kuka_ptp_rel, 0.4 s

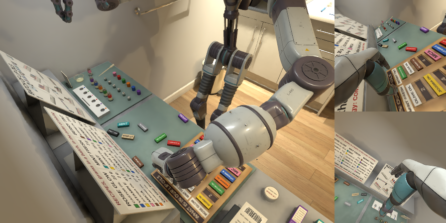R joints 90 32 -43 107 53 -113 50, 696 -121 547, 0 0 -100, 100 0 0, 119, tips 21 -13 152, 30 130 154, 6 130 155. L joints 77 42 -74 61 112 -74 -84, 764 297 82, -1 0 -100, 5 100 0, 44, tips 22 -14 153, 21 -102 155, 9 -54 92. Torso joints 545. Camera 1001 579 782, -47 -52 -71, -71 70 -4

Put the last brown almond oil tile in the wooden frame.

L: PTP_REL {A1 1.39, A2 -7.40, A3 -1.47, A4 -0.76, A5 -2.30, A6 3.04, A7 5.65}
L: GRIP(44.2)
